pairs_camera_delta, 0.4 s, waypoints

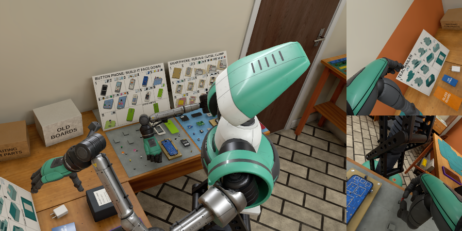R -85 224 1673, -2 74 67, 43 61 -67, 1, tips 18 34 106, 19 56 108, 7 44 66, -9 41 59, -21 41 53. L -326 201 960, -10 76 64, 99 13 0, 96, tips 15 12 123, 21 -106 124, 4 -106 125, -13 -107 122, -28 -104 102. Base. Camera 2098, 11 -76 -64

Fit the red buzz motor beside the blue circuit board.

R: position x=+11 y=-36 z=+12 rotation rx=-0.6 ry=+0.4 rz=+0.3 grip=-1 thumb thumb_x=+1 thumb_y=+4 thumb_z=-2 index index_x=+1 index_y=-4 index_z=-2 middle middle_x=+0 middle_y=+0 middle_z=+0 ring ring_x=+0 ring_y=+0 ring_z=+0 little little_x=+0 little_y=+0 little_z=+0 | base forward=+0 left=+0 turn_left=+0.0
